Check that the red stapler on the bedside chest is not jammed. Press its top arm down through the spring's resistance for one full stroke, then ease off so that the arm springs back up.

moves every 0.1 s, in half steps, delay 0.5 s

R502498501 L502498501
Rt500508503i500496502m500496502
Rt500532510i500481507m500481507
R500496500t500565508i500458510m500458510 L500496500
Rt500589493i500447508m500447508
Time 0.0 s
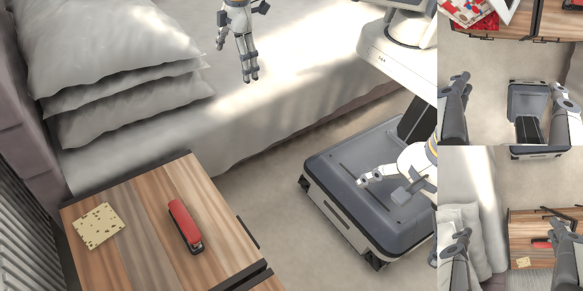C549 R512616422499600500550500413126t500425646i512574647m488574647e535562431 L573612314500600500450500587126t500575645i512426647m488426647e593559328

Rt500586475i500451502m500451502
Rt500557475i500469499m500469499
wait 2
R501498498t500516489
R497506478496498507500t500516488i500487499m500487499
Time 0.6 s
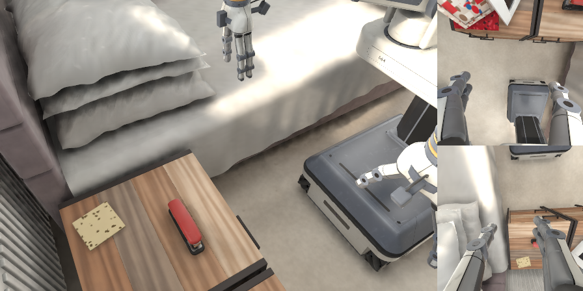C549 R512616422499600500550500413000t500512648i512525657m488525657e535562431 L573612314500600500450500587126t500575645i512426647m488426647e593559328

R492516452491496513500t500515489
R485526425485494520500t500516487i500489499m500489499
R480532406482492525500t500516487i500494499m500494499
R478536396480492528500t500517486i500492499m500492499
R477538394480492528500t500519484i500491499m500491499
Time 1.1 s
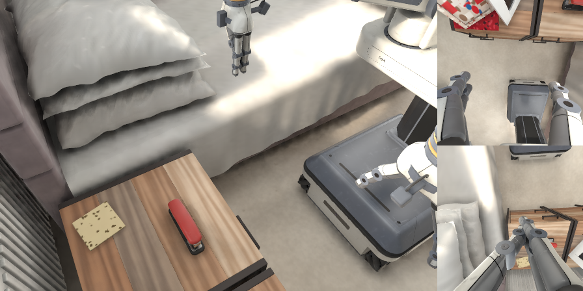C549 R512616421499600500550500413000t500522643i512524658m488524658e536563430 L573612314500600500450500587126t500575645i512426647m488426647e593559328

R476540397480494528500t500519484
R474542397480494528500
R475544399482492525500t500520482i500493499m500493499
R475548399482492525500
R473552402483494523500t500519483
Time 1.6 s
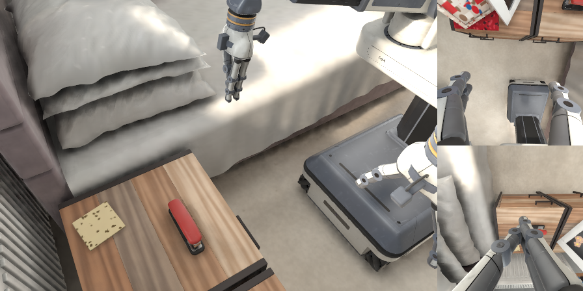C549 R507624399480597486555499417000t500519644i512523658m488523658e541572418 L573612314500600500450500587126t500575645i512426647m488426647e593559328

R472554404483494523500t500520482
R469558409485494522500t500518484i500494499m500494499
R470564413486494520500t500521481
R472562429487496516500t500521481i500495500m500495500
R476556446490496511500t500518483
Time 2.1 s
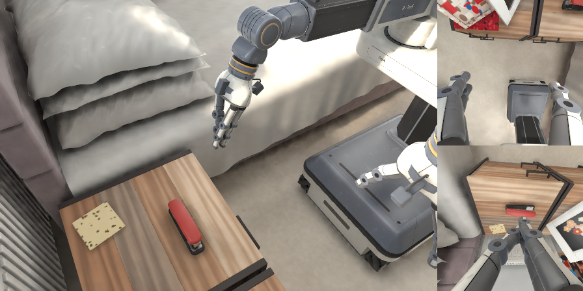C549 R500636372461587469561499421000t500518644i512522658m488522658e544588404 L573612314500600500450500587126t500575645i512426647m488426647e593559328

R482542468494498508500t500520481i500496500m500496500
R487530481t500516484
R494518491499500502500t500515485i500495500m500495500
R497510495499500502500t500516484i500494499m500494499
Rt500515485
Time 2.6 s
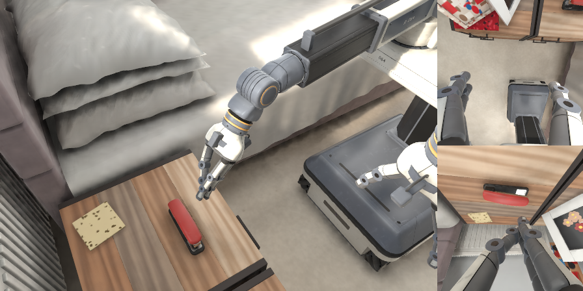C549 R492652350450576458564500424000t500518643i512522658m488522658e541606391 L573612313500600500450500587126t500575645i512426647m488426647e593559328

Rt500515484i500498500m500498500
Rt500514485i500493499m500493499
Rt500514485
Rt500517483i500494500m500494500
Rt500515486i500493499m500493499
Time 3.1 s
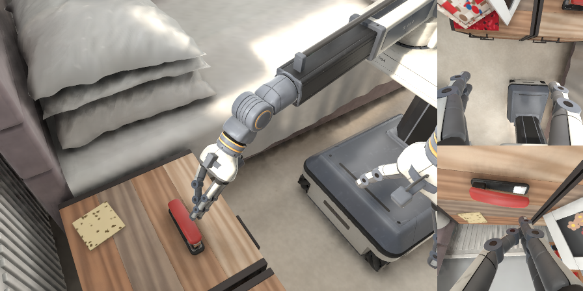C549 R489659345448573456565500424000t500520640i512523658m488523658e540612389 L573612314500600500450500587126t500575645i512426647m488426647e593559328

R500496502
R500494502t500514487i500493499m500493499
Rt500514487i500493499m500493499
Ri500492499m500492499
R502496501
Rt500512489
R498502499
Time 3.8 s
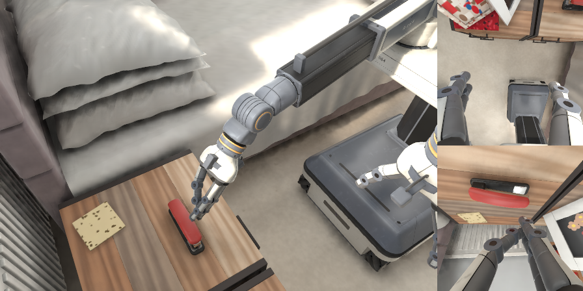C549 R489658345448573456565500424000t500520639i512523657m488523657e540612389 L573612313500600500450500587126t500575645i512426647m488426647e593559328

R489514490t500515486
R486526485t500514488
R486532485t500513489
R489534490t500513488
R495532495t500513489
R500526498
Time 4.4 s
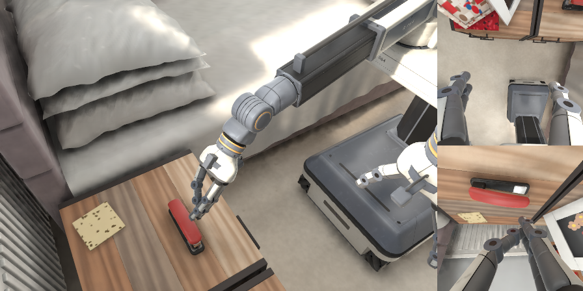C549 R488660345448573456565500424000t500521639i512523657m488523657e539613388 L573612313500600500450500587126t500575645i512426647m488426647e593559328

R500520500
R500520500i500493498m500493498
R500520500t500512490
R500520502t500513489i500492498
R500518502t500511491i500489498m500491498
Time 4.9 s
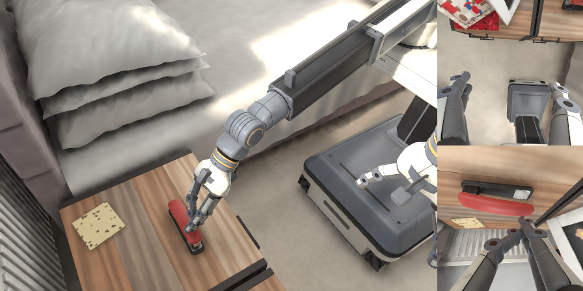C549 R486669342448573456565500424000t500521639i512523657m488523657e536620386 L573612314500600500450500587126t500575645i512426647m488426647e593559328

R500516502t500511490m500489497
R500514502t500510491i500484496m500493498
R499516504t500509492i500486497m500494499
R499516504t500511490i500480495
Rt500510491i500484497
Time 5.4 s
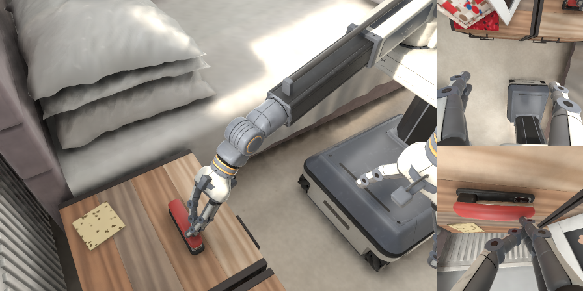C549 R486674342448573455565500424000t500523639i512524657m488522656e536625386 L573612313500600500450500587126t500575645i512426647m488426647e593559328

Rt500508492i500482497m500493500
Rt500510491i500481497
R497512505t500511490i500480496m500489498
R497504505t500510490i500476494m500491499
R497496505t500509491i500475494m500492498
R497486505t500511490i500476494m500494500
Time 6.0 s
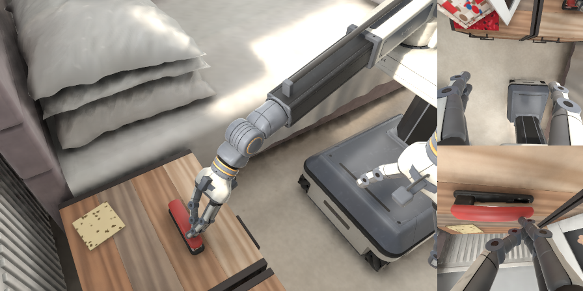C549 R486674341448572454565498424000t500523639i512522656m488522656e536625386 L574612314500600500450500587126t500575645i512426647m488426647e593559328

R499478502t500510491i500477494m500492499
R499472502t500512489i500488498m500492499
R500462502t500511490i500495500m500494499
R503448503i500498500m500494500
R510432506t500513488
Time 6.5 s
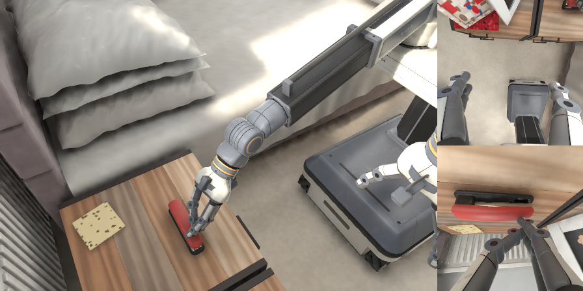C549 R486673342449573455565499424000t500521639i512518656m488520656e536624386 L573612314500600500450500587126t500575645i512426647m488426647e593559328

R518416514t500511490i500495499m500494500
R526414522t500512490m500495499
R532420527t500511491i500494498m500493498
R531438525t500514488m500496499
R526456520t500510492i500493498m500497499
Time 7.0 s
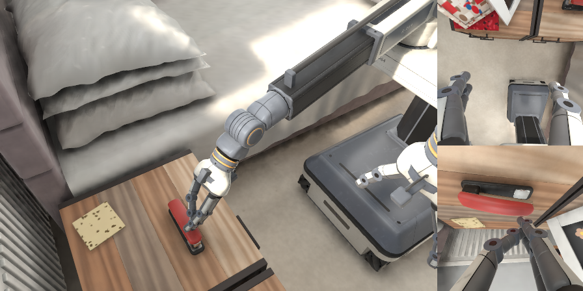C549 R486664342448573456565500424000t500521639i512520657m488522657e537614386 L573612313500600500450500587126t500575645i512426647m488426647e593559328

R518476514t500510492i500495499
Rt500512489i500495499m500496499
Rt500509492m500495499
Rt500510491m500495498
R502496501t500509493
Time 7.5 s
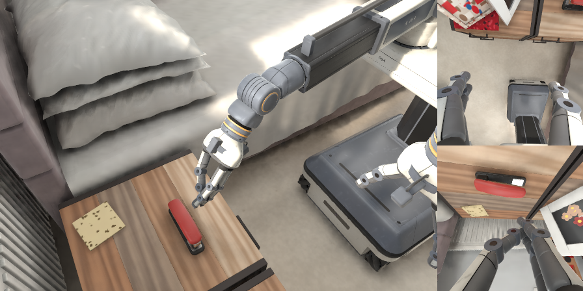C549 R493645348448573456565500424000t500522638i512520656m488523657e544600392 L573612313500600500450500587126t500575645i512426647m488426647e593559328

R502496501t500510492m500494498
Ri500495498m500496499
Rt500508494
Rt500509492i500494498m500496500
R502496501t500507494i500494499m500495500
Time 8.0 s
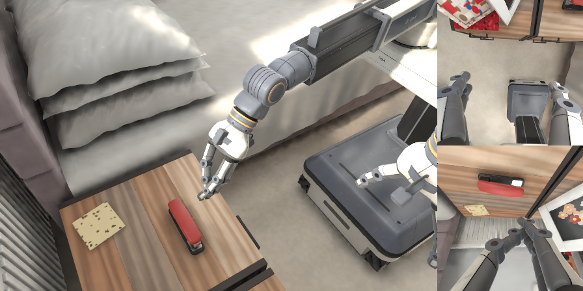C549 R494644349448573456565500424000t500523638i512521656m488522656e545599393 L573612313500600500450500587126t500575645i512426647m488426647e593559328

Rt500509492
Rt500508493i500494500m500495500
Rt500506494i500497500m500493499
Rt500496501i500506501m500502500
Rt500465515i500526501m500523500
Rt500431517i500547495m500545495
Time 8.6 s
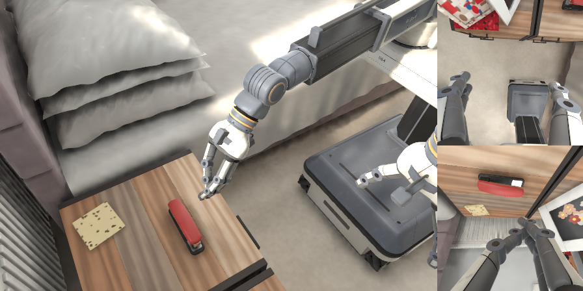C549 R494643349448573456565500424000t500524638i512522655m488524656e545599393 L573612313500600500450500587126t500575645i512426647m488426647e593559328

Rt500409506i500547491m500547492
Rt500427493i500529492m500530492
Rt500458489i500517493m500518492
Ri500508496m500509495
Ri500504498m500507496
Rt500499500i500501499m500505497
Rt500501500m500504497
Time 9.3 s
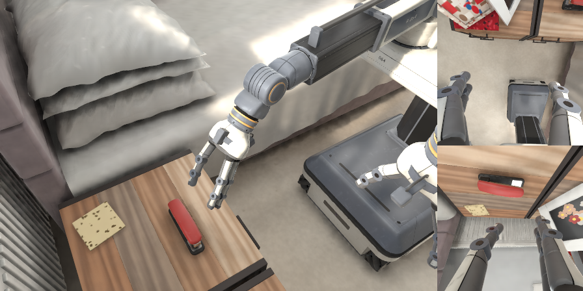C549 R494643349448573456565500424112t500439652i512568650m488568651e545599393 L573612313500600500450500587126t500575645i512426647m488426647e593559328

Rm500504497
Rm500504497
Ri500499500m500505497
Rm500505496
Rt500501500m500504496
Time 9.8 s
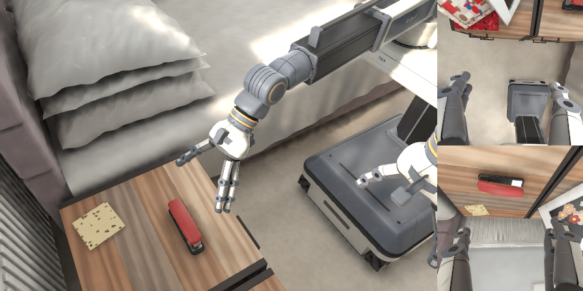C549 R494643349448573456565500424126t500422645i512576647m488571650e545599393 L573612313500600500450500587126t500575645i512426647m488426647e593559328

Rm500503497
hold
hold
hold
hold
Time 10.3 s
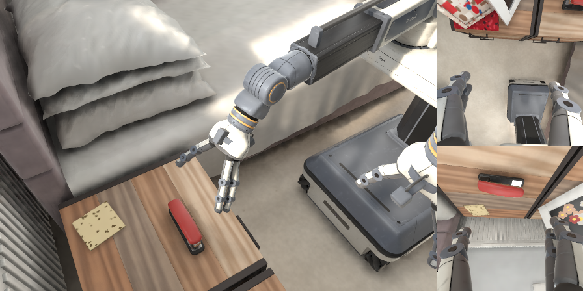C549 R494643349448573456565500424126t500424645i512574647m488571649e545599393 L573612313500600500450500587126t500575645i512426647m488426647e593559328

hold
hold
hold
hold
hold
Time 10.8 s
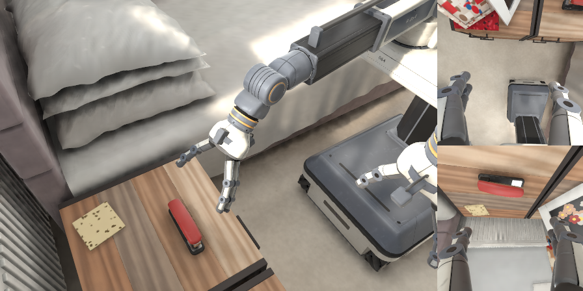C549 R494643349448573456565500424126t500425645i512574647m488574647e545599393 L573612313500600500450500587126t500575645i512426647m488426647e593559328

done
